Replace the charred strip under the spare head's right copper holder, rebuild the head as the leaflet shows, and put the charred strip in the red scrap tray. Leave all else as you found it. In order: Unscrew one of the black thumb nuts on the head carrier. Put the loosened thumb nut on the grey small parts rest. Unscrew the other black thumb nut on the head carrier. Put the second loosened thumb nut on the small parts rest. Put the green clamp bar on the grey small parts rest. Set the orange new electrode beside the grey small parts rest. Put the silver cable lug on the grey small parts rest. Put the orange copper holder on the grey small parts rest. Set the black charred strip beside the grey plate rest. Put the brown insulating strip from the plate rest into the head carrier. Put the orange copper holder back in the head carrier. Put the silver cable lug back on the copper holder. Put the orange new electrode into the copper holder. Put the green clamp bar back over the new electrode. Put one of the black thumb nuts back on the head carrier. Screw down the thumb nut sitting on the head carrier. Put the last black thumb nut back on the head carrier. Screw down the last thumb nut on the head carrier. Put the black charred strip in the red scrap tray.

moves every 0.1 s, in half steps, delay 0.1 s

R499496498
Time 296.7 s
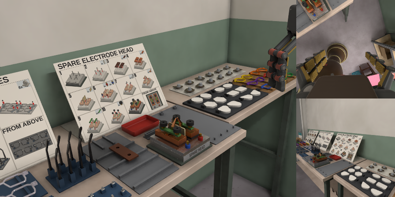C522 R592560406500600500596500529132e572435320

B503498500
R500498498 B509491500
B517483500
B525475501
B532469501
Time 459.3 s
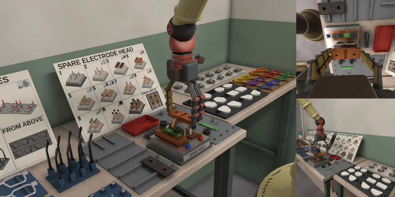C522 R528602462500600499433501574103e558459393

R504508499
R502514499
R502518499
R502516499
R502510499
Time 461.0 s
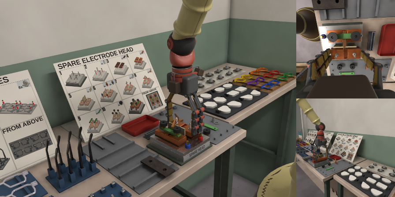C522 R528613462501600499432501574103e556465399

hold
R503498497500500500514
R503498497500500500508
hold
hold
R500496498
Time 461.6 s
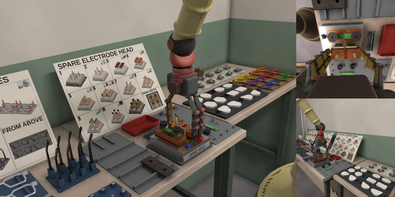C522 R528613462500600499433501574109e556465399

hold
hold
hold
R504486499
R504476499
R502466499
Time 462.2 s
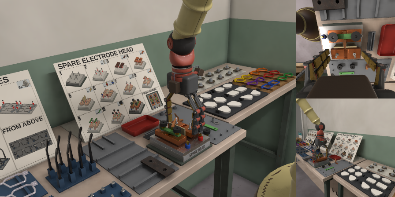C522 R528612462500600500433501574111e556465398

R502460499500500500460
R500448500500500500460
R504442501500504500460
R520450518500524500500
R536462536500548500500
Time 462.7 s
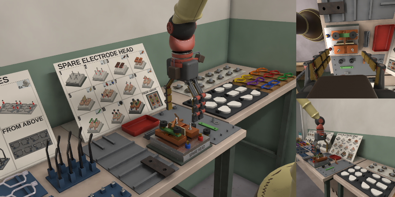C522 R529600462500600500435500576109e558459393

R545480549500562500460
R549492552500568500460
R549498552500568500460
R549500550500568500460
R549504550502568500460
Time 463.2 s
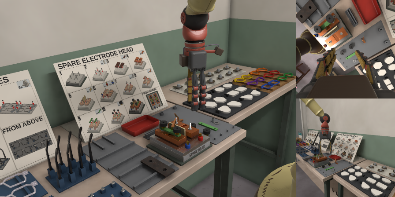C522 R541597476500600499489501599070e564460398

R549508550502568499460
R549514550500568498460
R547522549500568500467
R545532549502564500500
R543540542502558499500
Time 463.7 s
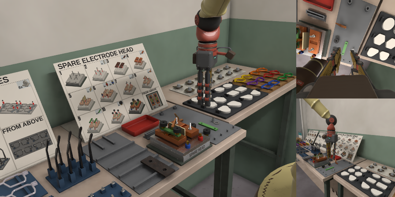C522 R553602490499600499551501586030e570467408

R534544529502544499500
R522544520502530500500
R510532509502514500500
R504520501502504499500
hold
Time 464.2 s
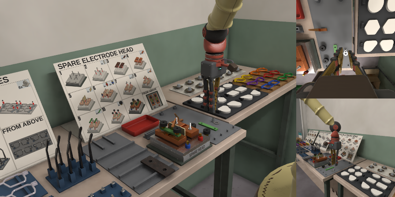C522 R560613497499600500575501567019e573476416

R499500496500500500500
hold
hold
hold
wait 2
R500504498
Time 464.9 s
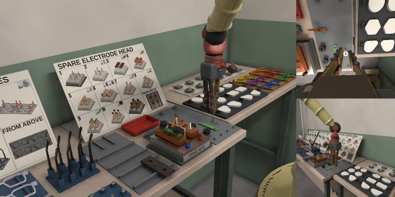C522 R560614496500600500575500567019e573477416

R500512498
R501520496
R500522498
R500524498
R500526498
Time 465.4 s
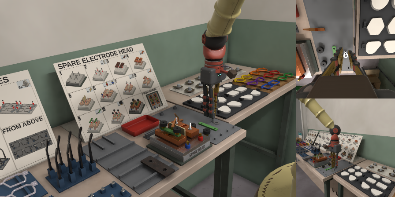C522 R560619496500600499575501567019e572479418

R500522498
R500514498
hold
hold
R502496499500502500481
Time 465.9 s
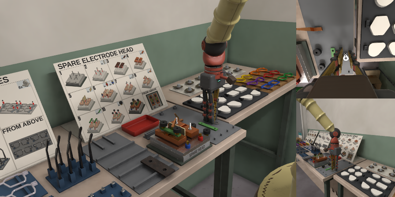C522 R560623496500600500575500567019e572483420

hold
hold
hold
hold
hold
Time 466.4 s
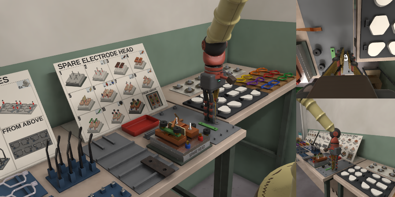C522 R560623496500600499575501566009e572483420

hold
hold
hold
hold
hold
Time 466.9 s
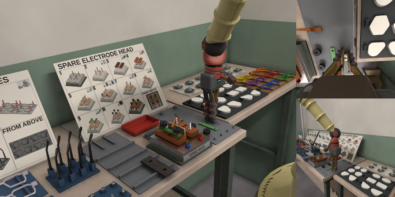C522 R560623496500600499575501566007e572483420

hold
R500486498
R500474498
R500462498
R499452496
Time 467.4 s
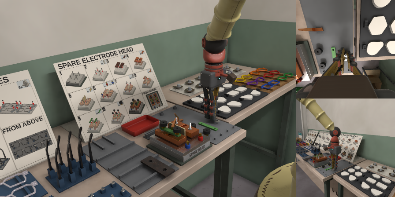C522 R560620496500600499575500566007e572481419

R490440491
R475430483
R452426469500498500500
R429428455
R411444442
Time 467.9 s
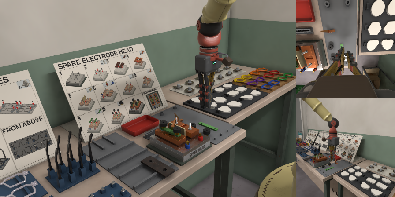C522 R552604491500600500575500566007e570471411

R402460438
R398478437
R402490440498498501500
R417508446
R439518458
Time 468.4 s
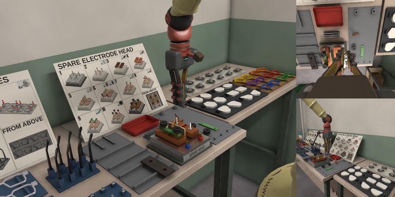C522 R526597476500600500574500567007e558463400

R469522476500500502500
R492518492
R502510499
hold
hold
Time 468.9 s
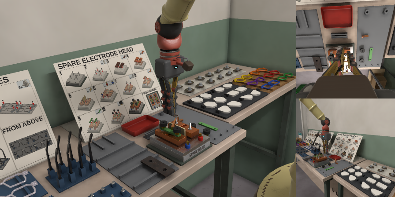C522 R519602472500600499574501567007e554464399

hold
hold
hold
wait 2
R502500499500496500500
R502502500500494500500
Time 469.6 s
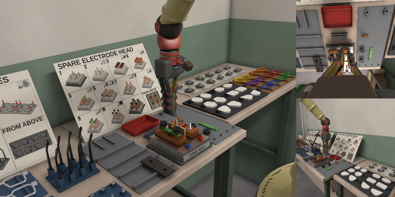C522 R519602471500600499574500567007e554464399

R502510500
R502518499
R503522497
R502518499502500500500
R502512499
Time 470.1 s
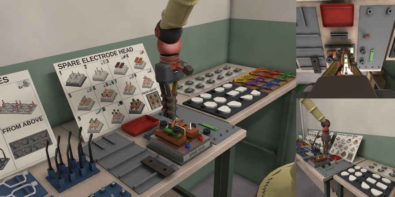C522 R519606472500600499572501569007e553467401

R502508499
R502504499
hold
hold
R503498497
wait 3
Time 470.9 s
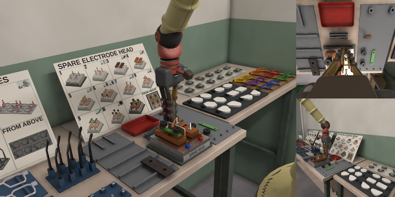C522 R519609472500600500572500569007e552468402

R502498499500500500515
R502498499500500500511
hold
hold
R502496499
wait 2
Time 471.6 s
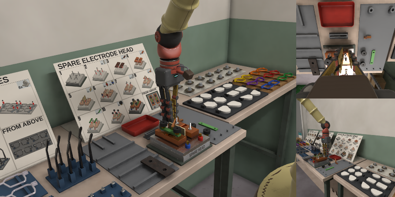C522 R519609472500600500572500569018e552468402

hold
hold
R502488499
R502476499
R502464499
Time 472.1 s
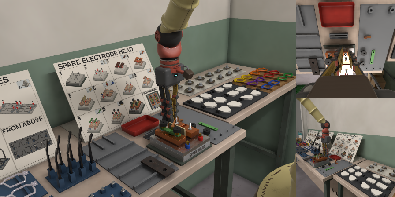C522 R519608472500600500572500569018e552468402

R502458500500498500500
R504458507500486500500
R508460517500470500500
R513472530500446502500
R516484541498426501500
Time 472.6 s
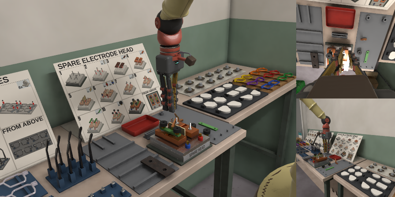C522 R520598474500600500560500580018e554463399

R519496546500418500500
R519500548500416500500
R518506544500416500500
R518510544502416500500
R518516544502418500500
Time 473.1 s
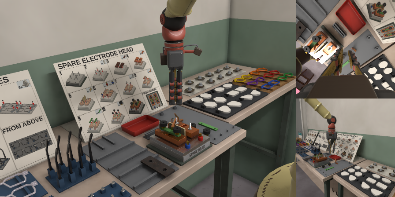C522 R524599487500600499487501599018e556469406

R518522542502422500500
R516532535502434500500
R510534525502452500500
R507528512500474500500
R505518503502490500500
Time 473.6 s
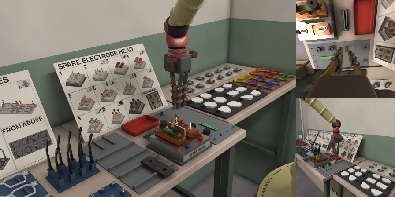C522 R528607496500600499434501575018e557477414

R504508499
R503500497
R502496499500500500500
hold
hold
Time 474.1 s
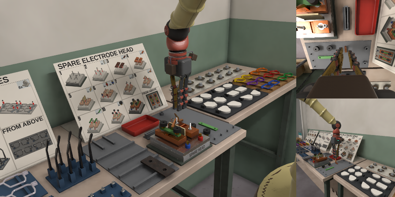C522 R528609497500600500432500574018e556479415

hold
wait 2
R502504499500496500500
R502512499500494500500
R502518499
R502518499
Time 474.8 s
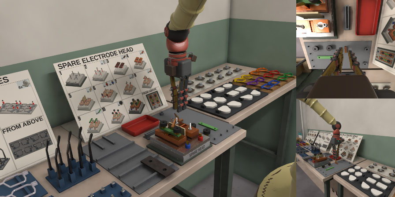C522 R528611497501600500431501572018e556480416

R502526499
R502532499
R502530499
R502522499
R502514499
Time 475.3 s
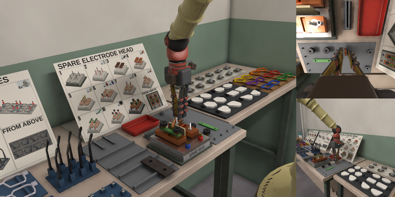C522 R528619497501600499431501572018e555485418

R503510497
hold
hold
R502496499500500500488
hold
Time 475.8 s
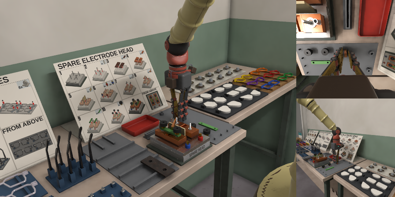C522 R528622497501600500431501572018e555487419

hold
hold
hold
hold
hold
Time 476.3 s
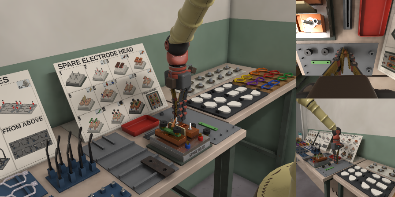C522 R528622497501600499431501572009e555487419

R502496499502500500497
R502496499502500500497
R502496499500500502497
R502496499500500502497
R502496499500500500497
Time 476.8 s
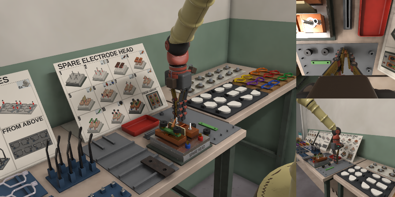C522 R528622497500600500431500572009e555486419

R500496498
hold
hold
hold
R502488499
R502476499
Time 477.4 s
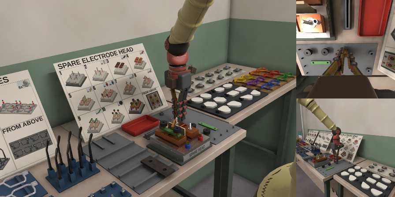C522 R528622497500600500431500572009e555487419

R502466499
R503460497
R502450492
R502442484
R502436461
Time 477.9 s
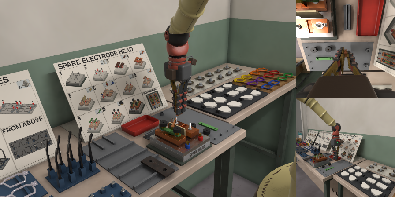C522 R528610495500600500431500572009e556479414

R503434439
R503444416
R500458403
R500478395
R503494400
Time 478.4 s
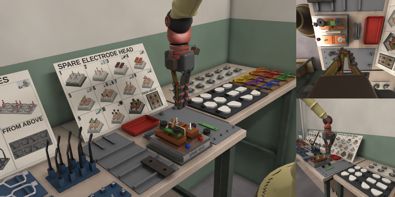C522 R527598476500600501431499572009e558464401

R504512420
R503522447498502500500
R501524473
R502518490
R502506499
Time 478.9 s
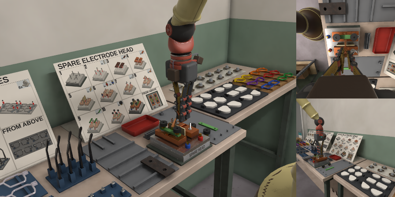C522 R527603461501600500431500573009e558459393

hold
hold
R502496499
hold
hold
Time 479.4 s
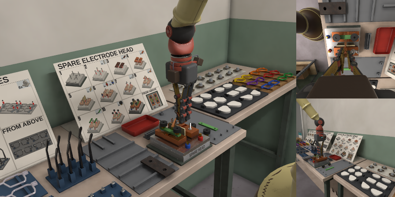C522 R527604461501600500431500573009e558460393

hold
R502500499
R502502500
R502508500
R502514500
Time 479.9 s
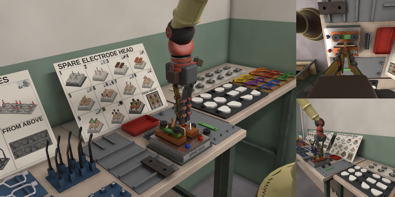C522 R527605461501600500431500573009e557460394

R502514499
R502510499
R503504497
hold
hold
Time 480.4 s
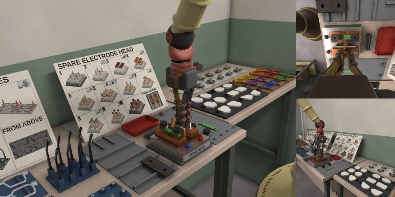C522 R527608461501600500431500573009e557462396

R502500499
R502502499
hold
hold
R502498499500500500509
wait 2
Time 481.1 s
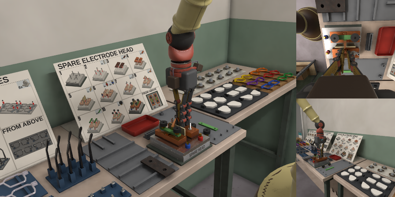C522 R527609461501600500431500573009e557462396

hold
hold
hold
hold
R502484499
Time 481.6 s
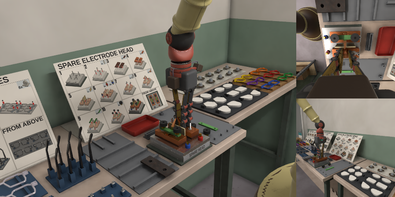C522 R527609461501600500431501573018e557462396

R502474499
R502464499
R502456499
R502444500500504502500
R506440501500512500504
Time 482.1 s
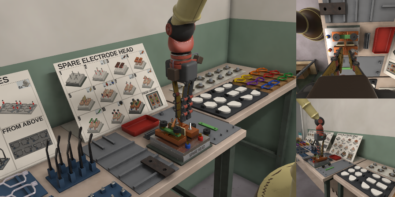C522 R527601461500600500431500573018e558459393

R513454505500542500500
R518474509500574500500
R521488514500590500500
R523492514500592500500
R524494510500594500500
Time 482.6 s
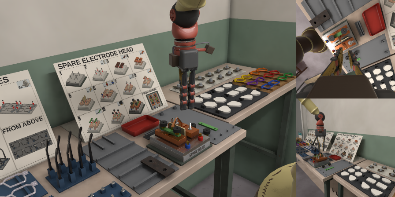C522 R531593463500600500481500598021e561455390

R524494510500594500500
R524496510500594500500
R524498510500594500500
R524500512500594500500
R524500512500592500500
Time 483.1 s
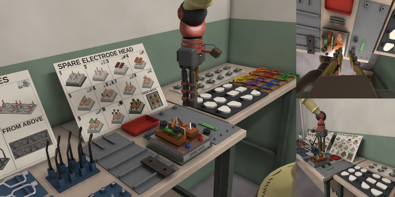C522 R537593467500600500570500571022e564455392

R524500512500592500500
R524500510500594500500
R524502510500594500500
R524502512502594499500
R524502512502594499500
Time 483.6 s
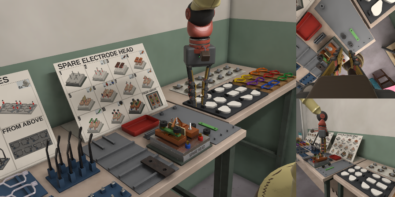C522 R543594470500600500600500500022e566456394

R522504510500592500500
R522506510500592500500
R524508512500594500500
R524508512500594500500
R524510510500592500500
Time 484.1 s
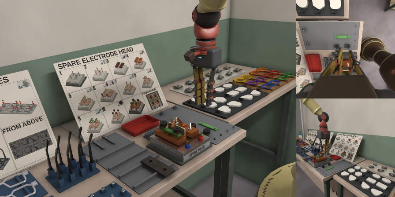C522 R549596474500600500564500423022e569458396

R522512510502592500500
R522514510502592499500
R522516510500592498500
R522520512500592500500
R522528512502590500500
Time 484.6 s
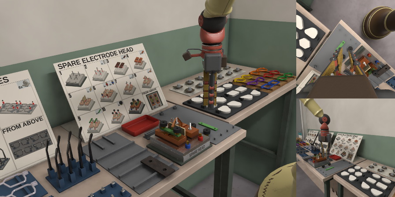C522 R554601477500600500483500401022e571461400

R522534512502586500500
R517538506500570500500
R513540505500550498500
R508532502502528499500
R504520499502512500500
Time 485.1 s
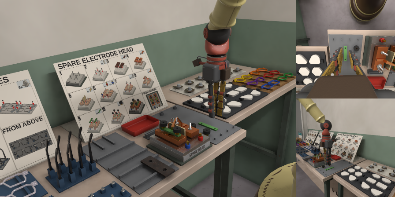C522 R559611480500600499428500431022e572467406

R503508497
hold
hold
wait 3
R500504498
R501510496
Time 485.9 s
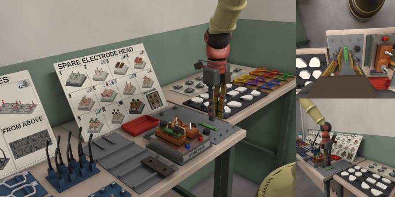C522 R559613480500600500426500433022e572469408

R501514496
R502516499
R502522499
R500528498
R500526498
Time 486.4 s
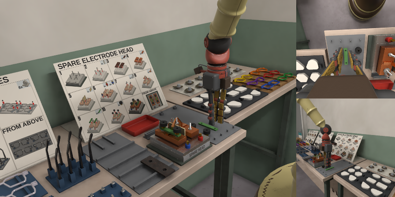C522 R559618480500600500426500433022e572472410

R500518498
R502512499
R503508497
R500504498
hold
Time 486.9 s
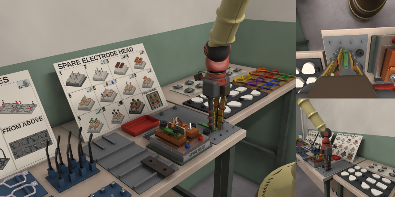C522 R559624480500600500426500433022e571475412

R500500498500500500490
R500500498500500500490
R500498498500500500490
hold
R500498498500500500488
